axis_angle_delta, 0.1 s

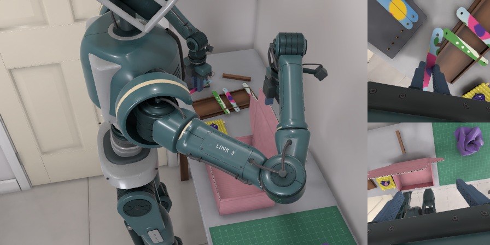R 362 -207 386, 0 0 -100, 0 -100 0, 110. L 290 337 68, 0 0 -100, 46 -89 0, 17. Base. Camera -36 -935 1141, 15 71 -69, 97 -23 -3

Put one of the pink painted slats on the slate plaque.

right position: 0.0 0.0 0.0
left position: 0.2 1.5 0.1; rotation: 0.05 0.00 -1.00 9.5; gripper: 1.4
base: 0.0 0.0 0.0
